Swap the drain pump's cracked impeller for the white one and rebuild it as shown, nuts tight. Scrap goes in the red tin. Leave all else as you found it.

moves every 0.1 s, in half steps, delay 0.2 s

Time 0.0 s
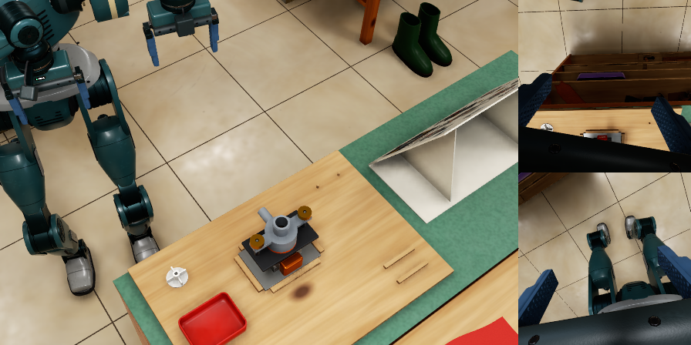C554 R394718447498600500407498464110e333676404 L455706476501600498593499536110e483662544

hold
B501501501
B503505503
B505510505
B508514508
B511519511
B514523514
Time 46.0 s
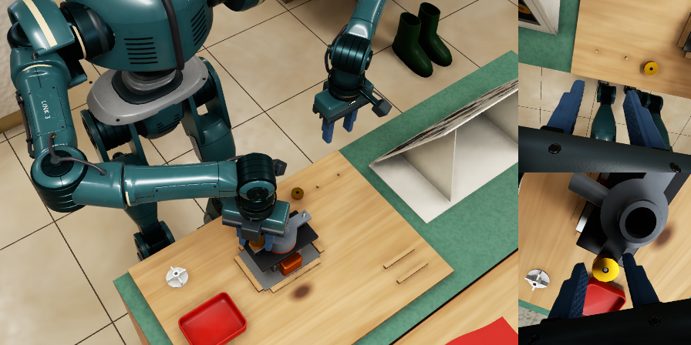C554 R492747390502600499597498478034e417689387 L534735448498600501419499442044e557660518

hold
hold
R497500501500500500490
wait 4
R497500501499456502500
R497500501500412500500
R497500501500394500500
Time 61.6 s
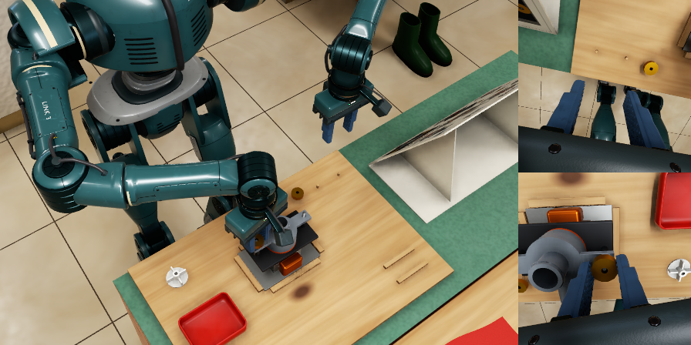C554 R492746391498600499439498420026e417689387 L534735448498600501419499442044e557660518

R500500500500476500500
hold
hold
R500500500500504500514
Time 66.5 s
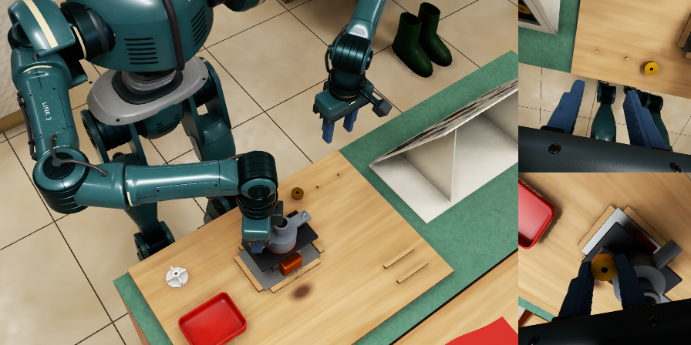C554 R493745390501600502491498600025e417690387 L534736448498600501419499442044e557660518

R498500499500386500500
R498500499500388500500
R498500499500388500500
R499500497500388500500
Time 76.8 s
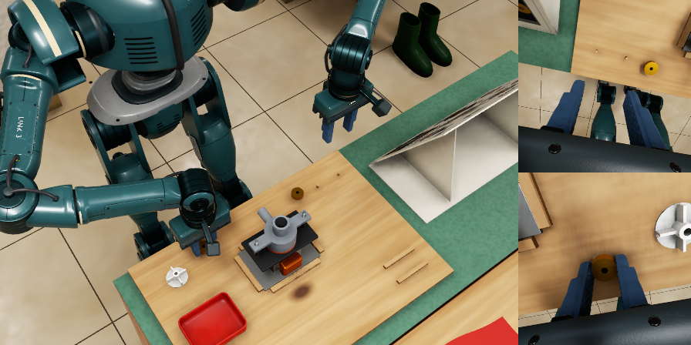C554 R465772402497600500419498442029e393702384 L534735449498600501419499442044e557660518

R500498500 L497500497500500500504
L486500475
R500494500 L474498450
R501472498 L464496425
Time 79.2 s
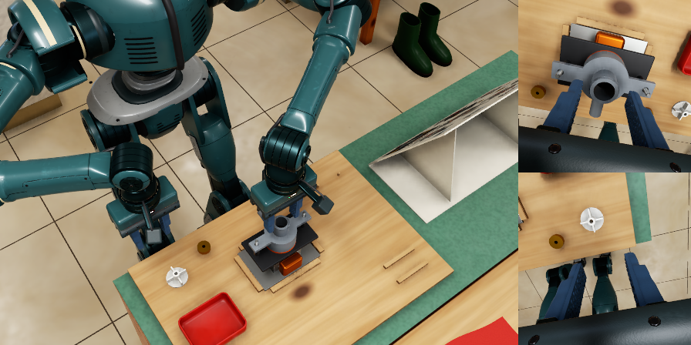C554 R445737388498600500419498442044e370687386 L505739397498600501419499442048e530666467

L499512502
hold
hold
L502500501501500498474
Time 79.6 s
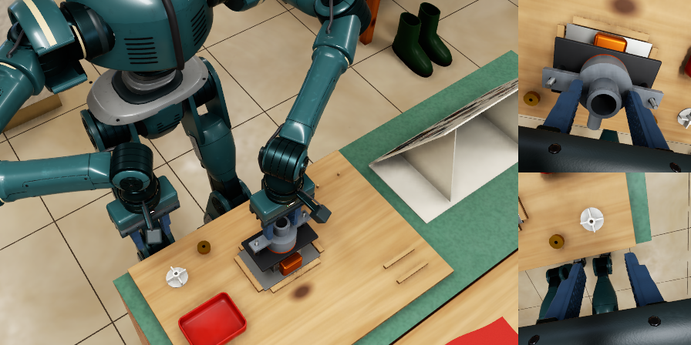C554 R445737388498600500419498442044e370687386 L504745398498600501419499442048e530669466

hold
L501498498500500500500
hold
hold
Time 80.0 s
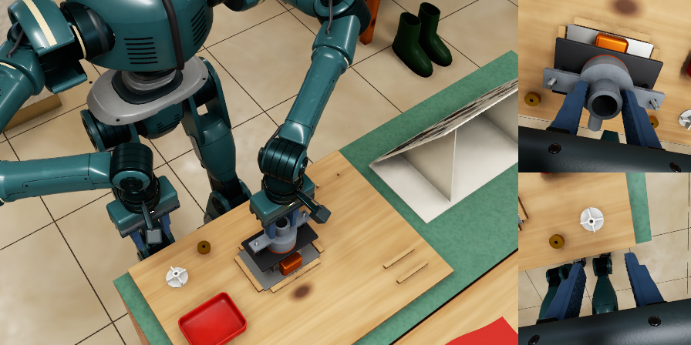C554 R445737388498600500419498442044e370687386 L505745398499600502419500442034e529669466

hold
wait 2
L499482502
L501464503
L504446501
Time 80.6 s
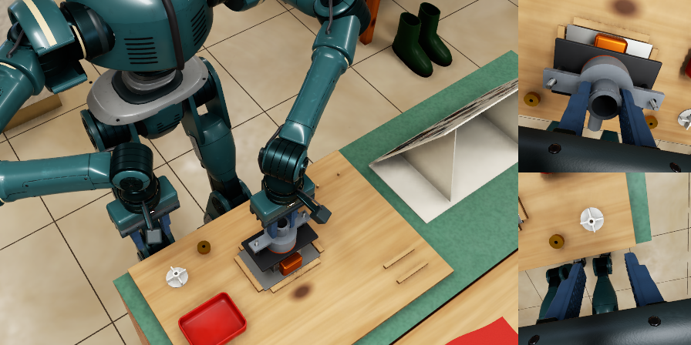C554 R445737388498600500419498442044e370687386 L504745397499600502419500442031e529669466

R504500501500500500512 L504438501
R528502504 L509444510
R558504511 L522456521
R587504520 L546474543
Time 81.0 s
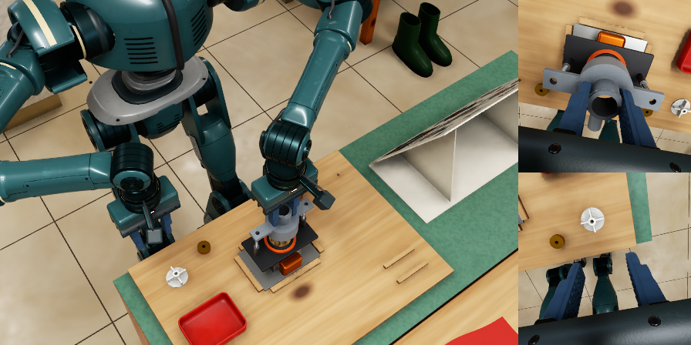C554 R446737388498600500419498442051e370687386 L505733398499600501419500442031e530664467

R602504523e604494490 L568488564e553476565
R609504524e606490497 L581496575
R610504520 L583500576
R608504519 L585502575
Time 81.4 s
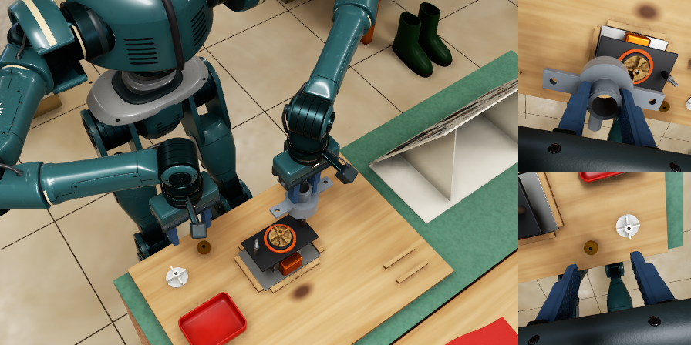C554 R465739392497600500419498442056e388687383 L516729408499600501419500442031e537659477

R607502521 L585500575
R605502522 L581502575
R600504518 L571502572
R581504513 L556498557
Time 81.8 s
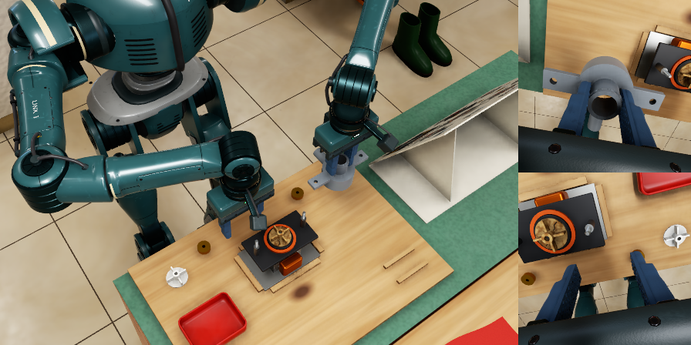C554 R488739397497600500419498442056e411686385 L535729425498600501419499442031e549659495

R557504508 L541496539e514498544
R529502502 L523498519
hold
hold
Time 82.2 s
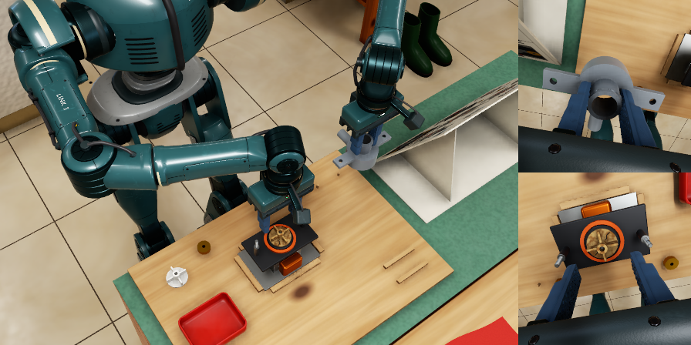C554 R504740399497600500419498442056e428686392 L546729436498600501419500442031e555660509

hold
R500520500
R499542497
R500552496500498500500
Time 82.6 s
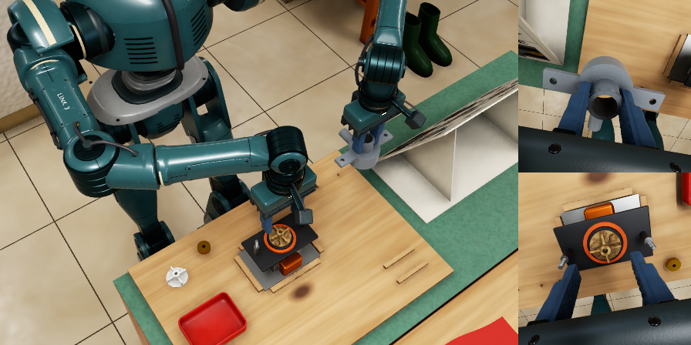C554 R504740399498600500419498442056e429686393 L546729436499600502419500442031e555660510

R501550496
R502540501
R502528501
R500514500
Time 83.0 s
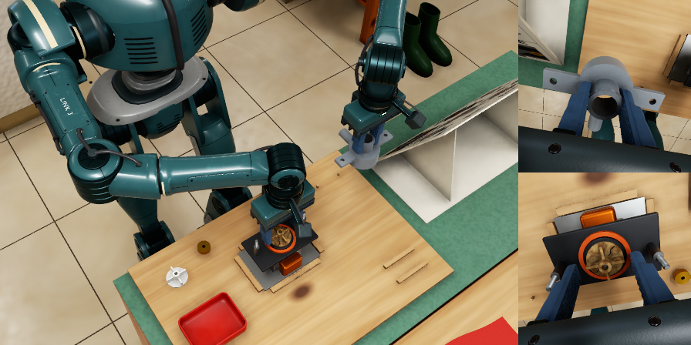C554 R504751399498600500419498441056e429691393 L546729436499600502419500442031e555660509

hold
R500500500
R500500500500500500478
hold
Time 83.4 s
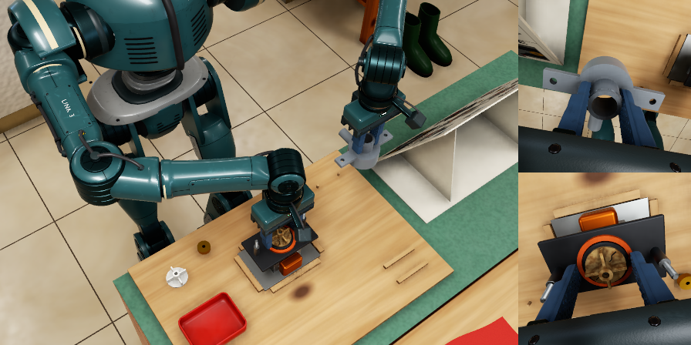C554 R504754399498600500419498441056e429693393 L546729436499600502419500442031e555660509

hold
hold
hold
hold
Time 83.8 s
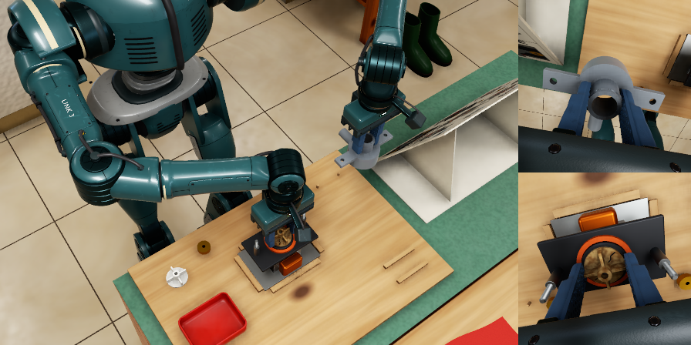C554 R504754399498600500419498441042e429693393 L546729436499600502419500442031e555660509

R500484500
R500466500
R500446500
R497440497
R487448484
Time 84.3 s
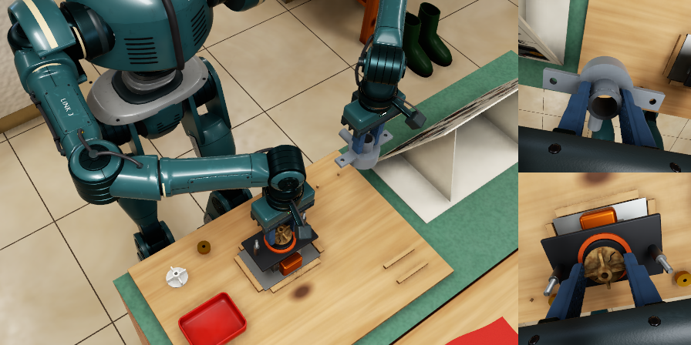C554 R504750399498600500419498441042e429691393 L546729436499600502419500442031e555660509

R472466466
R454482446
R440492431
R437500423
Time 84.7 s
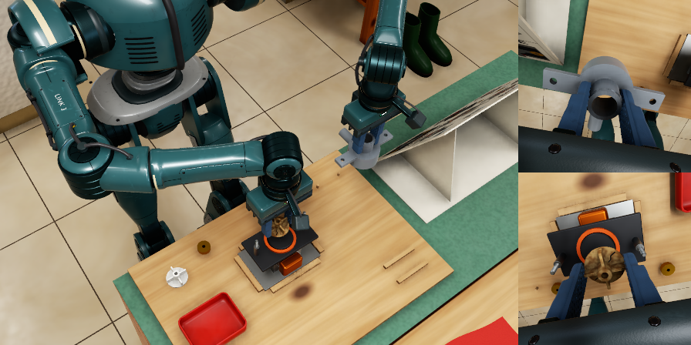C554 R501740395498600500419498441042e426686391 L546729436499600502419500442031e555660510

R438502421
R437506423
R434510424
R436524427
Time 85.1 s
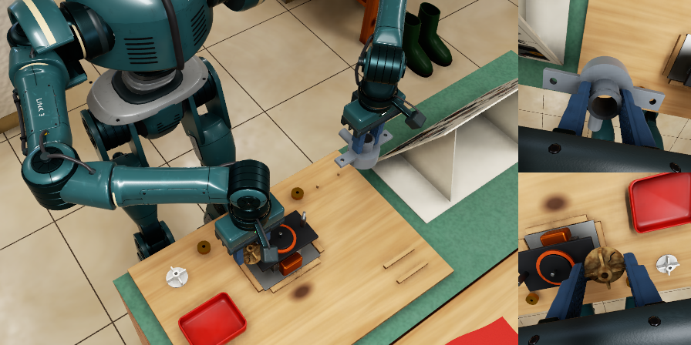C554 R488739379498600500419498441042e413686386 L546729436499600502419500442031e555660510

R442540433
R458562452
R475572469498502499500
R488566487
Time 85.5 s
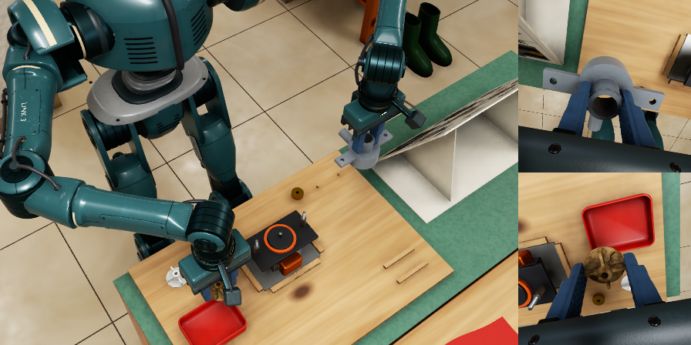C554 R475744364498600500419498441042e402688384 L546729436499600502419500442031e555660510

R497548497
R499526502
hold
hold
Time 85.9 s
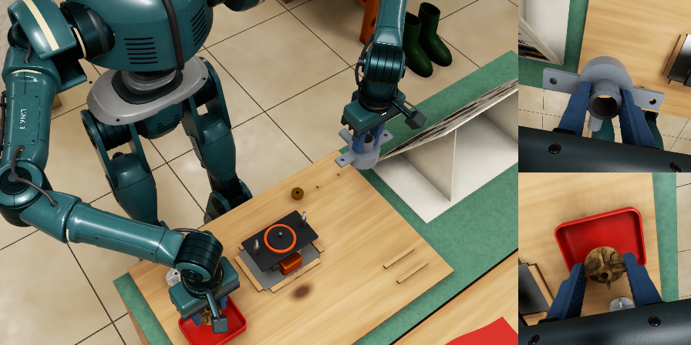C554 R471758360498600500419498442042e400694384 L546729436499600502419500442031e555660510

hold
R504520500
R507540498
R504550500
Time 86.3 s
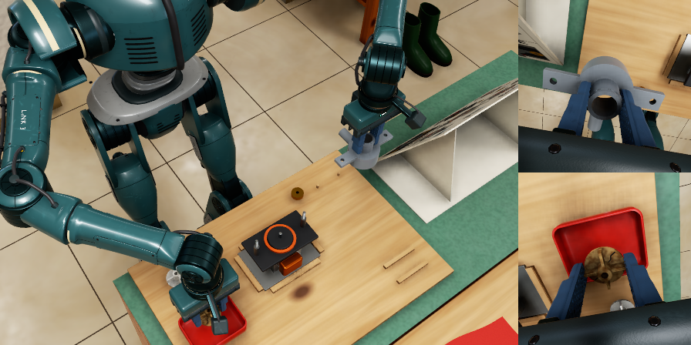C554 R471759360498600500419498442042e400695384 L546729436499600502419500442031e555660509

R501548498
R498540499
R500526500500500500515
R500514500500500500514
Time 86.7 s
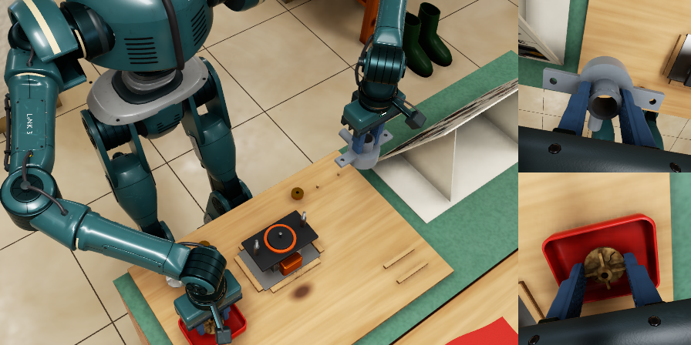C554 R472769360498600500419498442042e402699384 L546729436499600502419500442031e555660509

hold
hold
R500494500
R500474500
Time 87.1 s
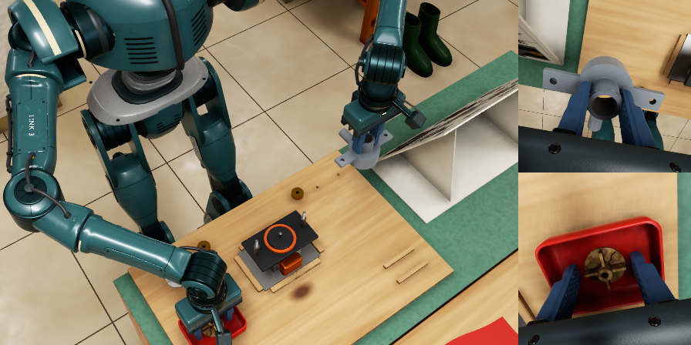C554 R472772360498600500419498442056e402701385 L546729436499600502419500442031e555660509

R499454502
R488450515
R475458533
R456476554
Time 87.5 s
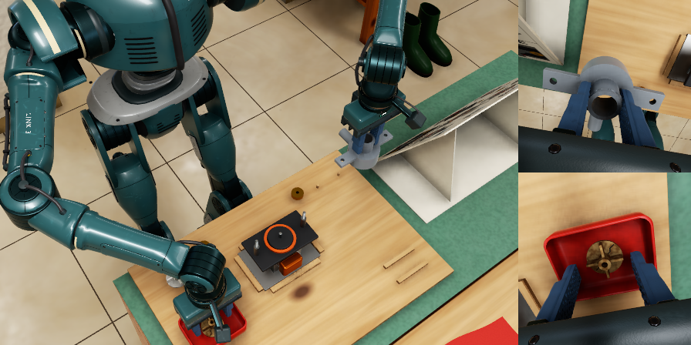C554 R472765360498600500419498442056e401699384 L546729436499600502419500442031e555660509

R443492573
R436500579
R440502576
R453504562
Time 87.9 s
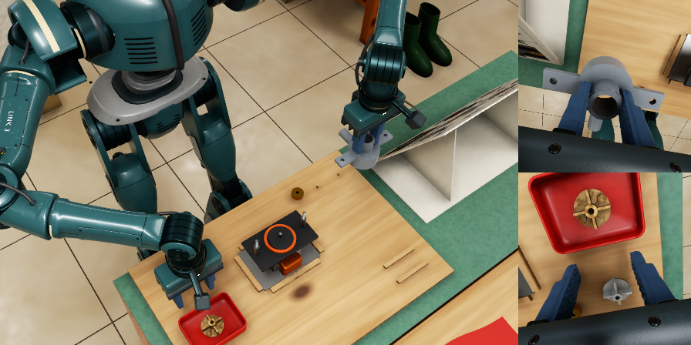C554 R462761373498600499419498442056e389696383 L546729436499600502419500442031e555660509

R466504545
R483502523
hold
hold
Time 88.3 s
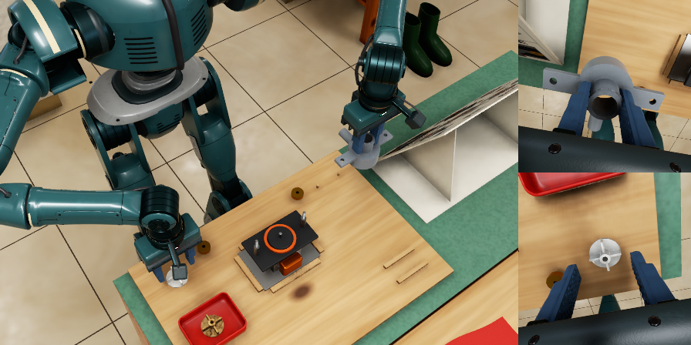C554 R453761385498600499419498442056e378696384 L546729436499600502419500442031e555660509

hold
R499518502500502500500
R499536504
R499544502
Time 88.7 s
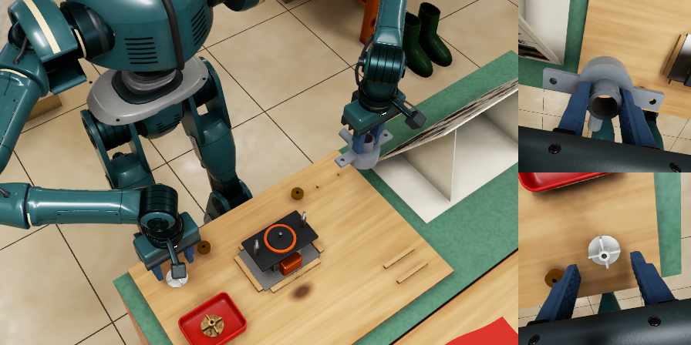C554 R452761385498600500419498442056e377696384 L546729436499600502419500442031e555660509

R498542499
R498534499
R499524502
R502512501
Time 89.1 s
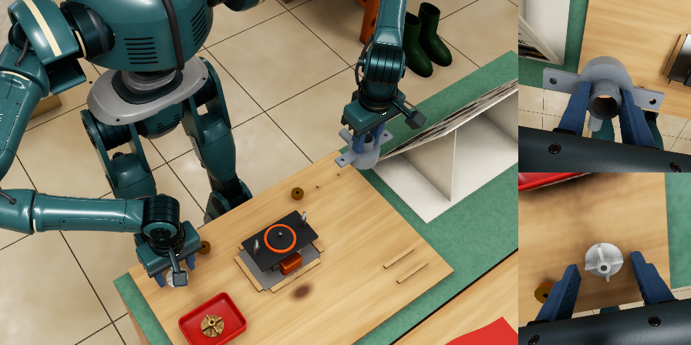C554 R452771385498600500418498442056e378700385 L546729436499600502419500442031e555660509

R500504500
hold
R500500500500500500478
R500500500
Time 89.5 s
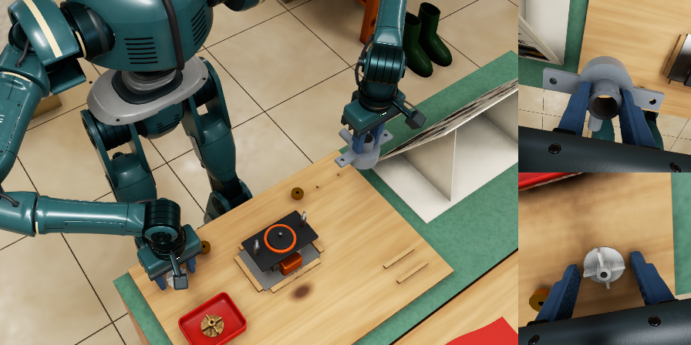C554 R452773385498600500418498442056e378701385 L546729436499600502419500442031e555660509

hold
hold
hold
hold
